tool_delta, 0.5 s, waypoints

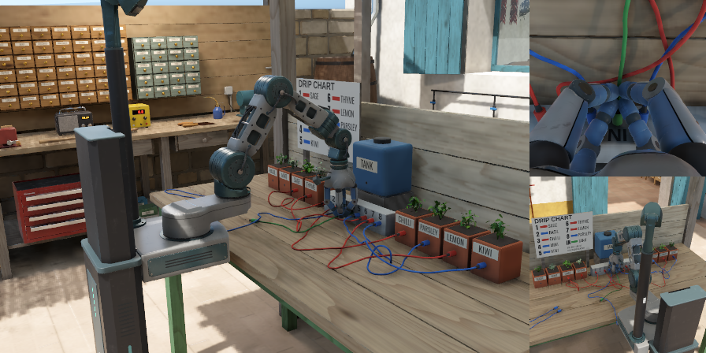R 245 578 1767, 5 100 3, 26 -4 97, 4, tips 0 -11 158, 14 0 159, 0 13 158, -11 0 158. Base. Camera 1466, -1 24 97, 100 3 0

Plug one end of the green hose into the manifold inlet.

R501499500499499500496t500497497i498500496m500500496r500500496 B500500500
